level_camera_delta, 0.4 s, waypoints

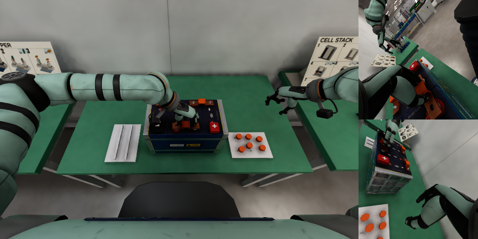R 344 419 321, 0 100 0, -65 0 76, 26, tips 13 13 104, 13 66 105, 5 37 62. L 26 468 280, 0 100 0, -100 0 -2, 25, tips 13 -20 104, 18 -57 105, 3 -58 105. Base. Head 0 54. Camera 703, 0 84 54, 100 0 0

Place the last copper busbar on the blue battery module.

R501501502500500500501t500499500i500500500m500500501 L500500501500500500485t501482495i499511497m500505499 B500500500
